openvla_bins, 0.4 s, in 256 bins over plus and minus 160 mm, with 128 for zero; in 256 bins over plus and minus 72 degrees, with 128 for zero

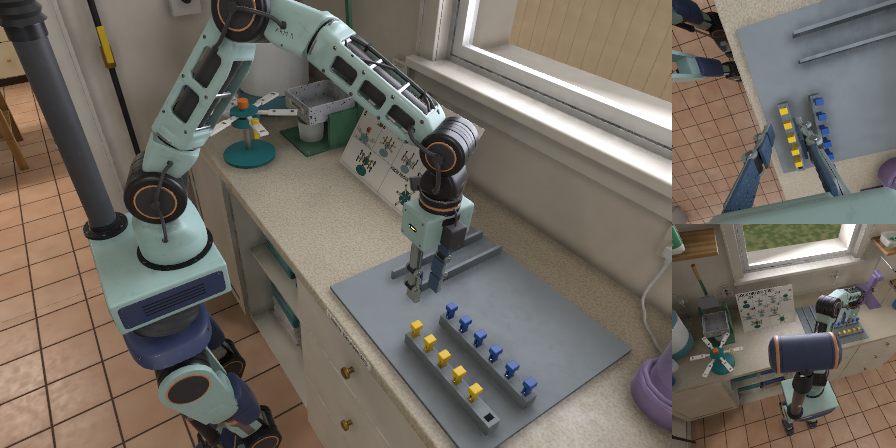R 158 108 832, 0 77 63, 86 -32 40, 36. Base. Camera 793, 0 -78 -63

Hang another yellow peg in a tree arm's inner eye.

163 169 85 128 128 128 67 128 128 128
